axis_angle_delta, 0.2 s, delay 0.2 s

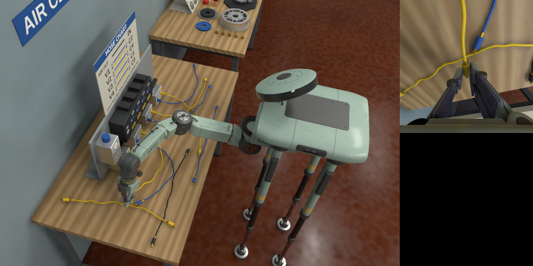R 699 458 67, 8 19 -98, -94 34 -1, 14. Base. Camera 216 1169 1528, 15 -63 -76, -96 -28 4

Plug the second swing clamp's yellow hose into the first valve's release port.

position: 0.4 -7.1 4.5; rotation: 0.01 0.03 -1.00 16.0; gripper: 0.0
